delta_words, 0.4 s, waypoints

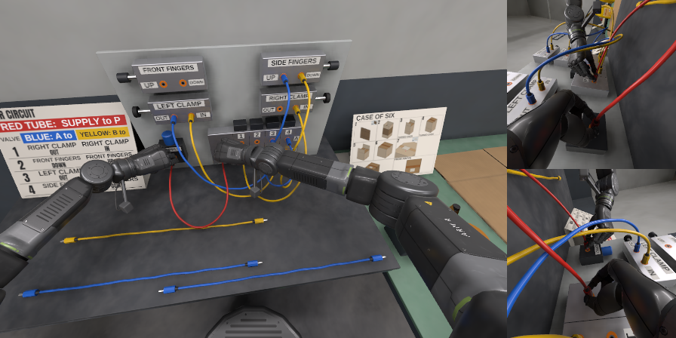R -107 512 519, -29 67 69, -94 -34 -6, 2, tips 13 35 124, 16 58 125, 6 45 63, -10 43 56, -22 42 51. L -277 514 495, 11 66 74, -92 35 -17, 2, tips 13 -34 124, 17 -57 126, 7 -45 62, -10 -43 55, -22 -42 51. Base. Head 0 48. Camera 619, 0 74 67, 100 0 0

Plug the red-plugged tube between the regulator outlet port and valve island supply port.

R right 1 up 1 away 6 tipaway 0 close 1t507539478i508463477m500500500r500500500l500500500 L left 2 up 1 away 7 close 2t508460478i507537477m500500501r500500500l501500501 B500500500
